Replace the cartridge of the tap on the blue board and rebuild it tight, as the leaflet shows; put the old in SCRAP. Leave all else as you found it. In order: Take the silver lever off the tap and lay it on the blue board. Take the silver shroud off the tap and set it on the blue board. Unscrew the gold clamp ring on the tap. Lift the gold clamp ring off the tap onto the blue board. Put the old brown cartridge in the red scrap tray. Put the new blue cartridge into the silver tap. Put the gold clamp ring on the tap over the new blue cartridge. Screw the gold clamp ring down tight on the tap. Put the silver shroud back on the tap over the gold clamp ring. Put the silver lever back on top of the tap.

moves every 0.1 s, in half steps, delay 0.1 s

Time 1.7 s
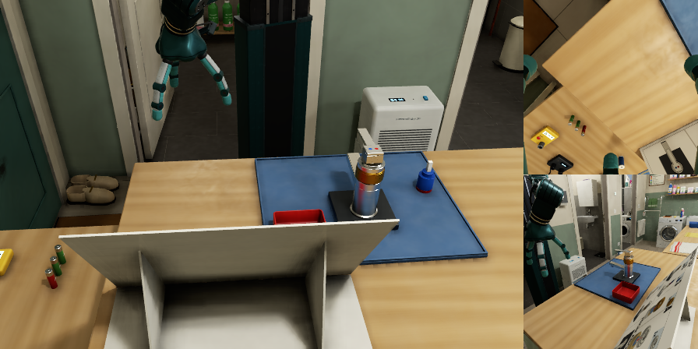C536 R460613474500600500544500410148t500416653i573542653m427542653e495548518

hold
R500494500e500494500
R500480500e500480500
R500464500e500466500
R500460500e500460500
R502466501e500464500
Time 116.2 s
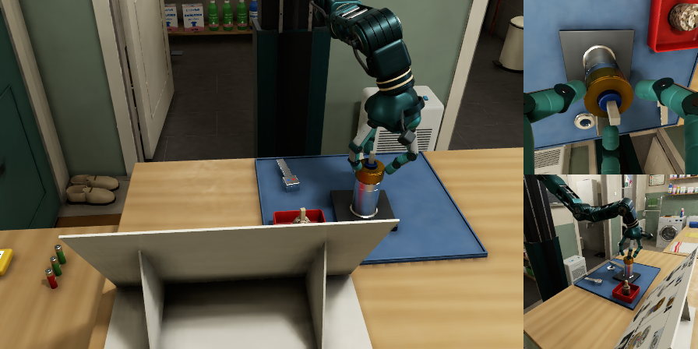C536 R552628441483598509414481547059t500462652i533519652m467519653e538574509

R509474556495524493500m498501499
R514494582493530492500
R519514595493530492500t500500501
R520534598495528493500
R520548598495526493500
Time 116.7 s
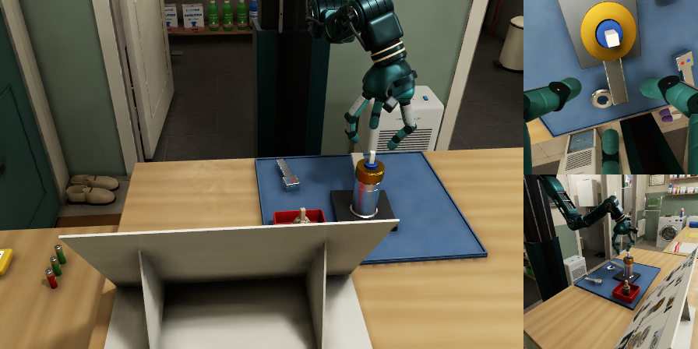C536 R556625459492600506426490567066t500459652i536521652m464521652e538588526

R519562586495524493500m500500501
R516576569495522493500
R511584548496520495500
R505584530496518495500
R503574515497514496500
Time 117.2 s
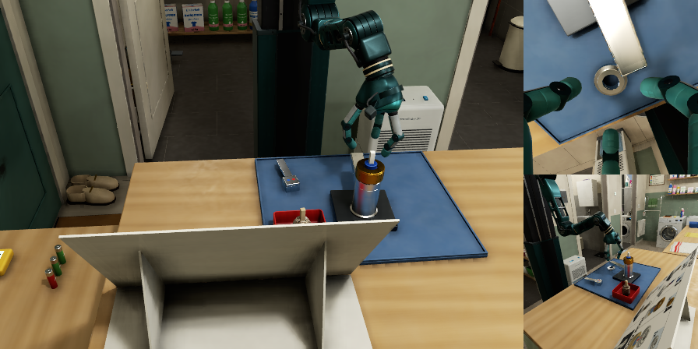C536 R560644478498600502442498581066t500459653i536521652m464521653e535600552

R502556505
R502536501498502499500
hold
hold
hold
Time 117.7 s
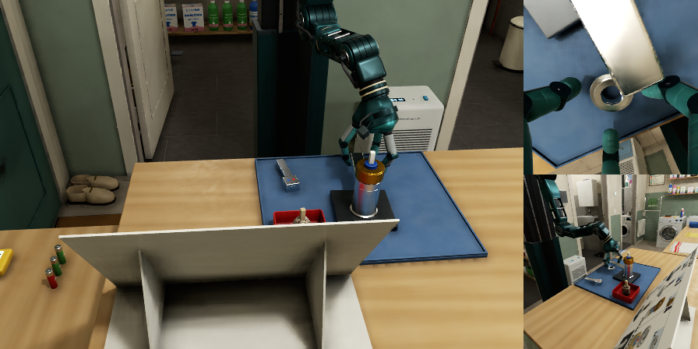C536 R560655479500600500446500584066t500459653i536521652m464521653e534601557

hold
R499516502
R498532504
R498534504
R497526501
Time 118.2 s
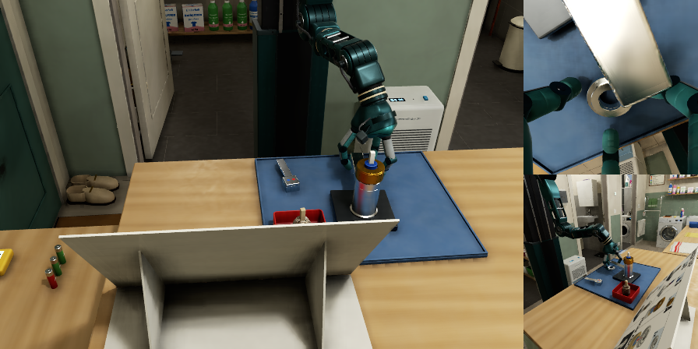C536 R560659479500600501446500584066t500459653i536521652m464521653e534601558

R498514499
R500504500
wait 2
R501506498t500506500i496497500m505497500
R504508497t500512500i491495500m510494500
Rt500513500i490494500
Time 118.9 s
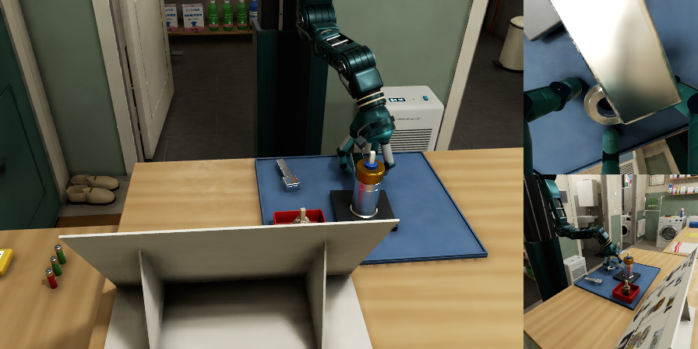C536 R560661479500600500446500584066t500460653i536521652m464521652e534601558

Rt500506499i491495500m510494500
Rt500504499i496498500m504497500
R499506502t500505498i496498498m505497498
R500490500t500511497i489494496m512493496
R500470500t500516494i482489492m519489492
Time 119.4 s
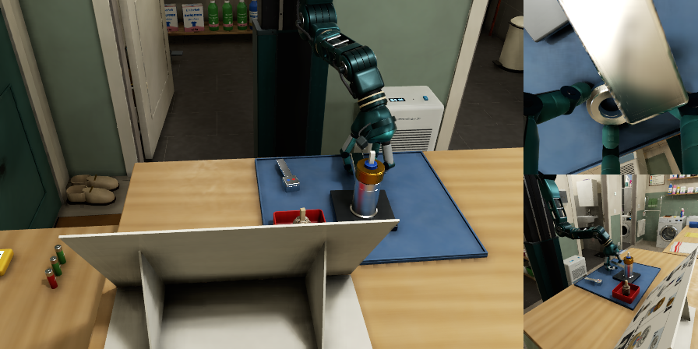C536 R561661479500600500446500584048t500469653i528516652m471517653e534601557

R502446496t500516494i481489492m519489492
R501428494
R499410488
R495402484500502500500
R491402473
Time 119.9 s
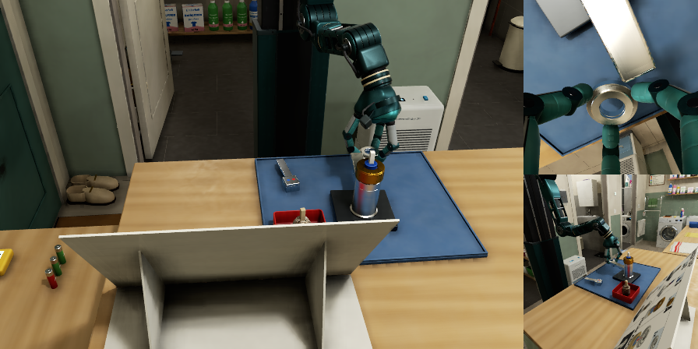C536 R561646478500600500445500584045t500471652i527516652m472516652e535601555

R488406462502504501500
R486412448
R484422435502504501500
R483438419500504500500
R480454407500504500500
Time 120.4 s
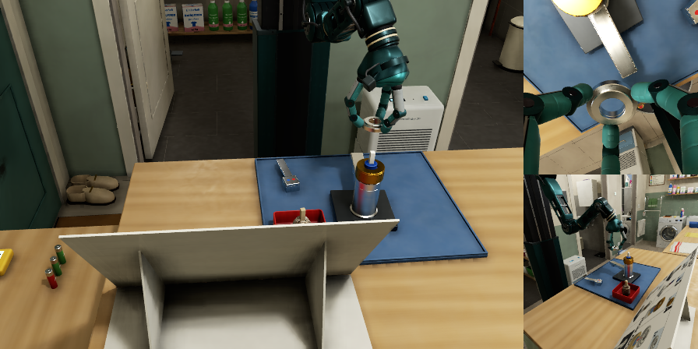C536 R557621466500600500448500586045t500471652i527516652m472516652e537595538

R479480401500504500500
R480506407500506500500
R485530432
R493542461498504499500
R498544486
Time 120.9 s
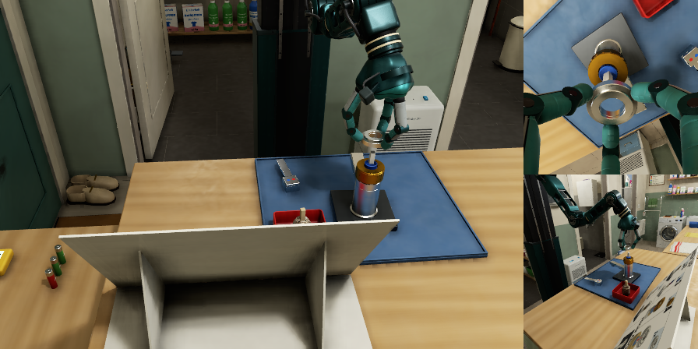C536 R552618443500600501452499588045t500471652i527516652m472516652e537583519

R500536500
R500522504
hold
hold
hold
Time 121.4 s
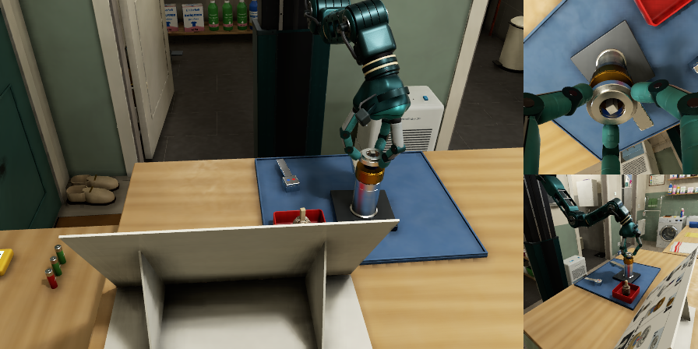C536 R552626441500600501453500588045t500471652i527516652m472516652e536584520

R499506497
R499510497
R499514497
R498514499
R498514499
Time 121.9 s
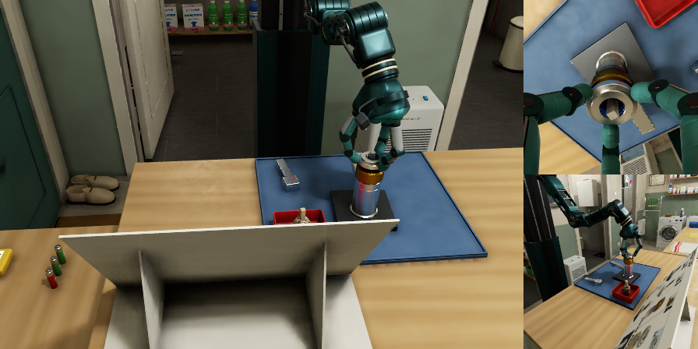C536 R552628440500600500453500588045t500471652i527516652m473516652e536584520

R500514500
R500510500
hold
hold
R500502500
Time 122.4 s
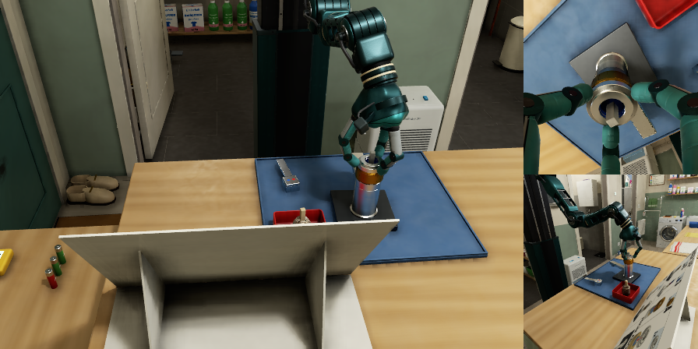C536 R552629441501600500453500588045t500471652i527516652m472516652e536584520

R501498498
R501498498
Rm519489492
hold
hold
R500500500499498502500t500507498i490495497m510495497
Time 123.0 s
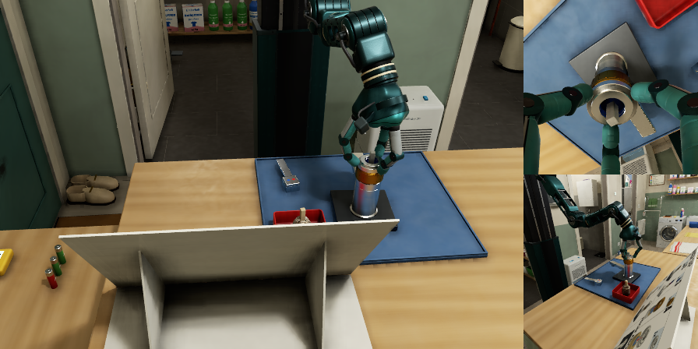C536 R552629440500600501453500588045t500471652i527516652m473516652e536584520

Rt500499500i499500500m501500500
R500500500500500500500i501500500m499500500
R500498500t500499500i501501500m499501500
R498482499t500499500i501501500m498501500
R498464499t500498500i502501500m498501500
R495450502500498500500t500493500i504502500m496502500
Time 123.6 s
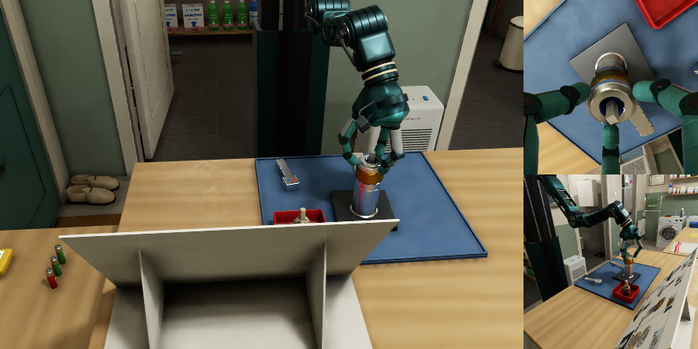C536 R552627440500600500452500588049t500469652i529517652m471517652e536584520

R487448509500496500500
R460472526500490500500
R434504545500486500500
R423530553500486500500
R423546555502488501500
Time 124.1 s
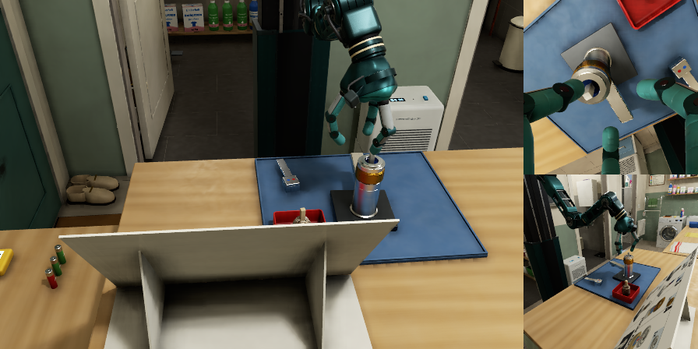C536 R544619446500600500447500585059t500462652i533519652m467519652e532586522

R426558552502490501500
R432566549500490500500
R438572547500490500500
R443574545502490501500
R452574536502490501500
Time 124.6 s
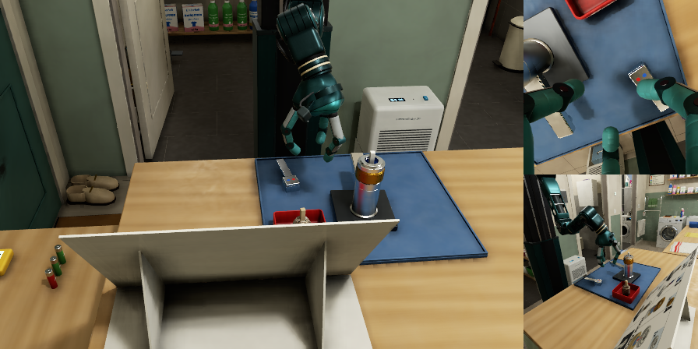C536 R525635459500600499438500579060t500462652i533519652m467519652e524594536

R462570526500490500500
R477558515500492500500
R490544506
R496524503
R499508502
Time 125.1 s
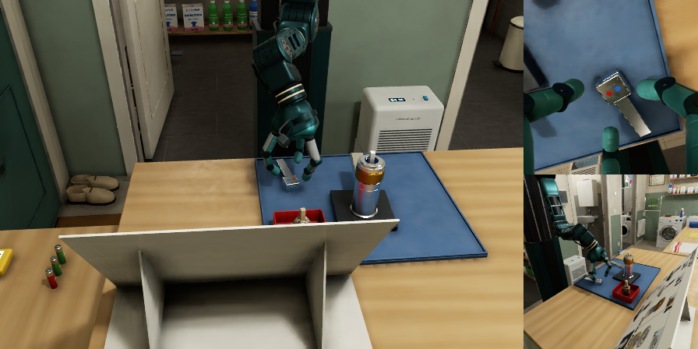C536 R516652465500600500433500574060t500462652i533519652m467519652e522597542

hold
hold
R500516500500498500500t500502500i498499500m502499500
R499534497t500507498i492495498m509495498
R499536497t500502499i497498499m503498499
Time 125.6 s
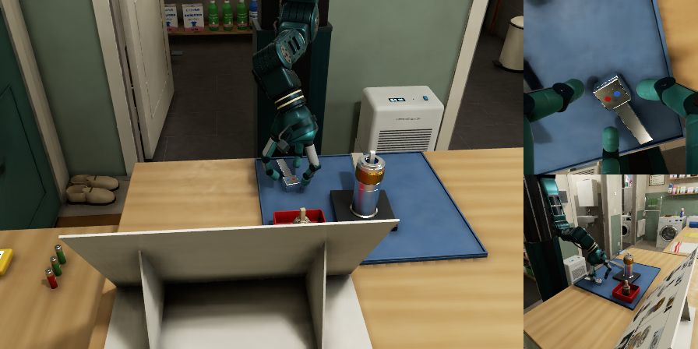C536 R516655466500600500432500573058t500463652i532519652m467519652e522597542

R500528500t500499500i500500501m500500501
R501516503t500497501m497502501
hold
Ri501501500
hold
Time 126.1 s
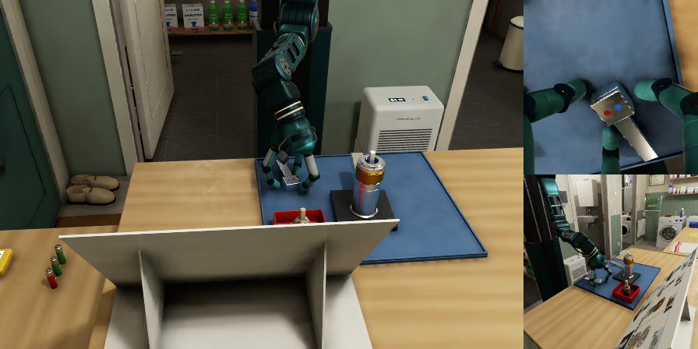C536 R516660466500600500432500573055t500464652i531518653m469518653e522597542

Rt500502500i497498500m503499500
R499500497t500508500i492495500m507496500
Rt500511500i489494500m510494500
Rt500511500i491495500m510494500
Rt500505500m505497500
Rt500501500i498499499m501499499
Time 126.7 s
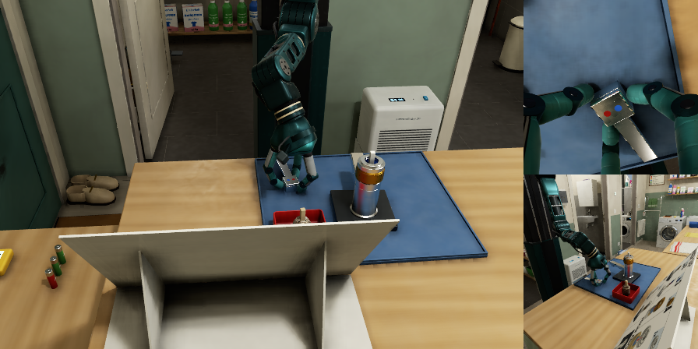C536 R516660465500600500432500573037t500473652i522513653m477513653e522596542

R500498500t500503498i494497497m505497497
R498486499t500507497i490494495m510494495
R499466497500502500500t500509497i489493495m512493495
R510444494500506500500t500508497
R524430488500508500500
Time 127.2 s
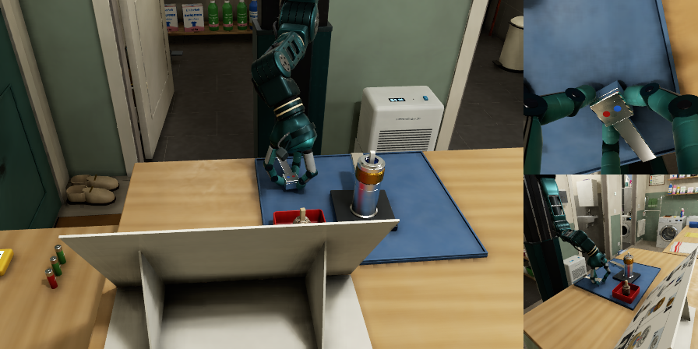C536 R516657465500600500432500574033t500474652i520512652m478513652e521596542

R538420479500510500500
R549418469500512500500
R559420460503512499500
R562424458503510499500
R564428454500510500500
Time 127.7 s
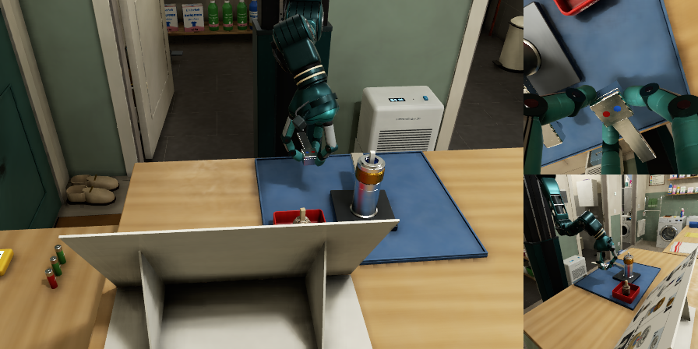C536 R526636459500600500440500580033t500475652i520512652m478513652e525594536

R567432453500510500500
R572436451500512500500
R575444451500512500500
R567462456501514498500
R555478463501514498500
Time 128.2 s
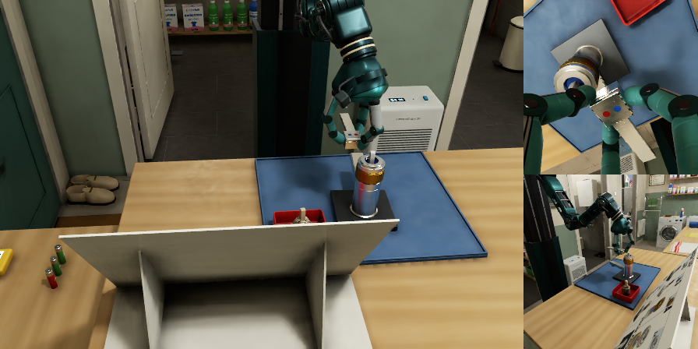C536 R545619446500600501448499586033t500475652i520512652m478513652e533586522

R532500478500510500500
R511514492
R498514499
hold
hold
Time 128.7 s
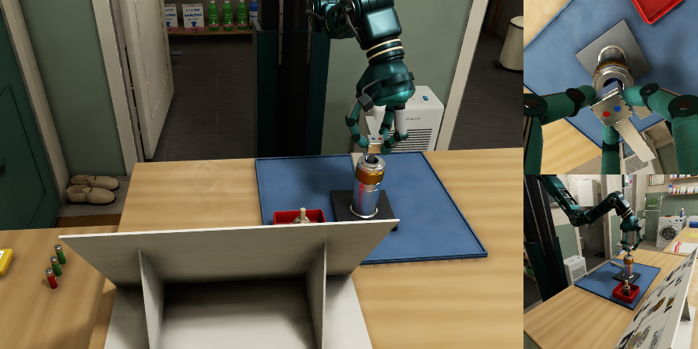C536 R553619441500600502455499589033t500475652i520512652m478513652e537582517

hold
R499502502500498500500
R498506504t500508497i491494496m510493496
R498508504500498500500m510493496
R499508502498498499500m510492495
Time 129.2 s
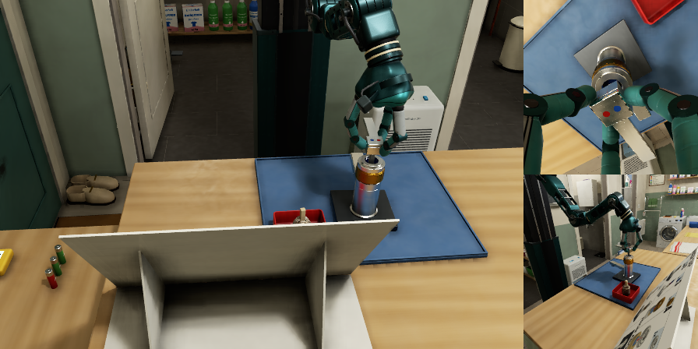C536 R552620441500600501454499589033t500475652i520512652m478513652e537583518

R499508502m510492495
R500508500m510492495
Rm510492496
Rm510492496
Rm510492496
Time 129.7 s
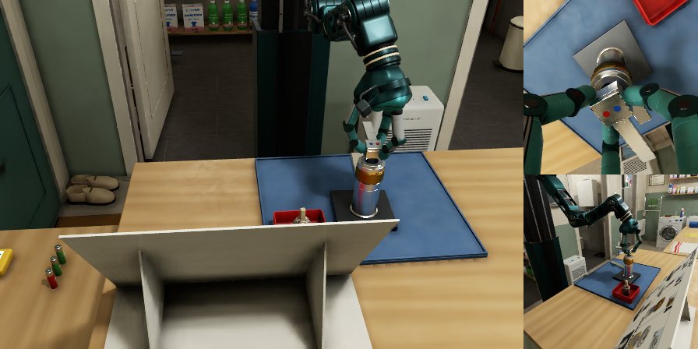C536 R552621441501600501453500588033t500475652i520512652m478513652e536583519

Rm510492495
R500500500m510492495
R500506500m510492495
R500514500m510492495
R500516500m510492495
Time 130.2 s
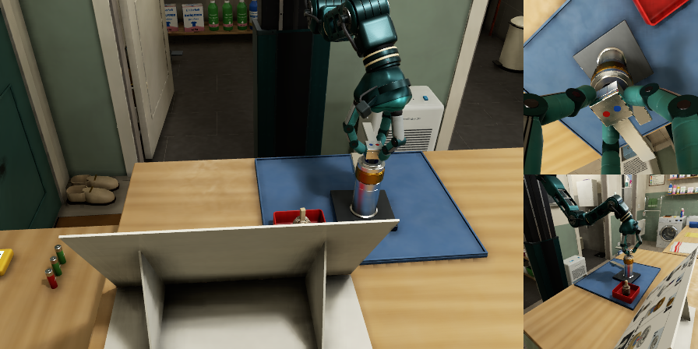C536 R552622441501600500453500588033t500475652i520512652m478513652e536583519

R498514499m510492495
Rm510492495
Rm510492495
Rm510492495
Rm510492495
R500502500t500506498i493496498m507494497
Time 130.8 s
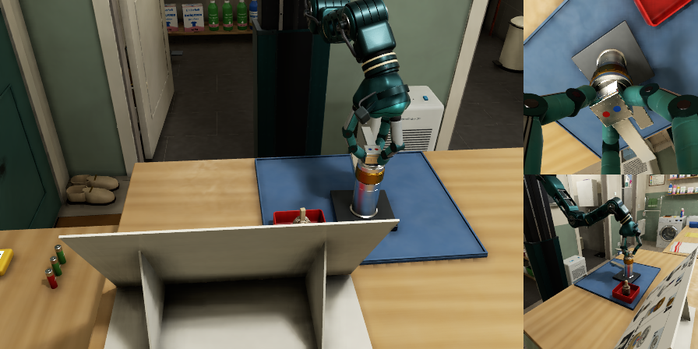C536 R552624441501600501453500588033t500475652i520512652m478513652e536584520

Rt500502499i498499499m503498499
R499500502502498501500t500499500i501500500m499500500
Rt500499500i501501500
R500498500500500500500t500498500i502501500m498501500
R500486500t500498500i502501500m498501500
R502470501t500494500i506504500m495503500
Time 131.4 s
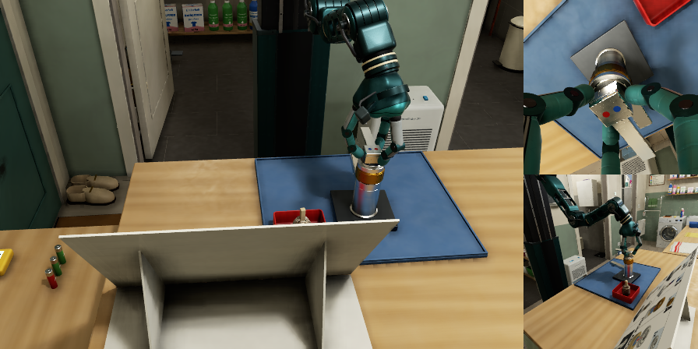C536 R552624441500600501453499588037t500472652i522513652m476514652e536584519

R500452500t500489500i511506500m489506500
R498444499t500484500i515509500m486508500
R488442501t500484500i515509500m486508500
R480446503t500490500
R478458504
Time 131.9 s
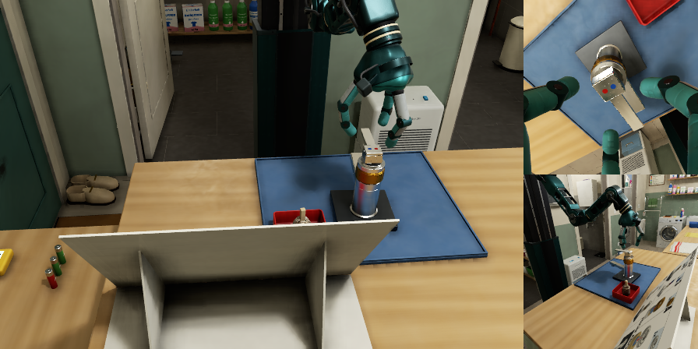C536 R550611441500600500453500588073t500455652i538522652m462522653e536581517

R478474504
R486488502
R496496500
hold
hold
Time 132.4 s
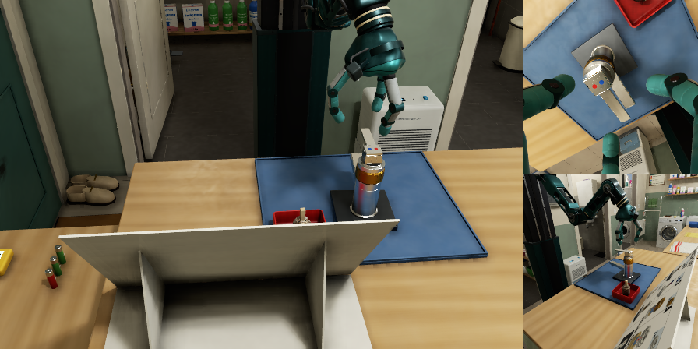C536 R547606442501600501453500588079t500452652i541524652m459524652e534580515

hold
hold
hold
hold
hold
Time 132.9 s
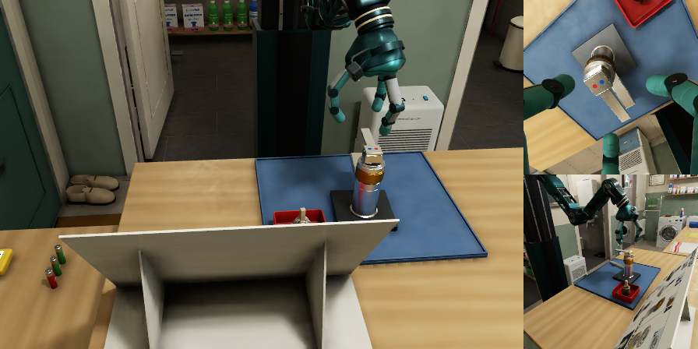C536 R547606442500600501453499588079t500452652i541524652m458524652e534580515

hold
hold
hold
hold
hold
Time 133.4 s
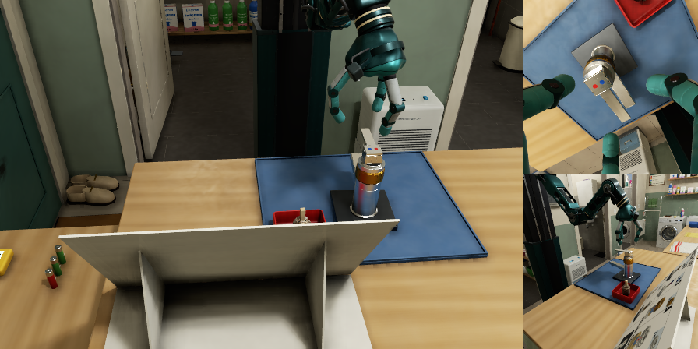C536 R547606442500600501453499588079t500452652i541524652m458524652e534580515

done
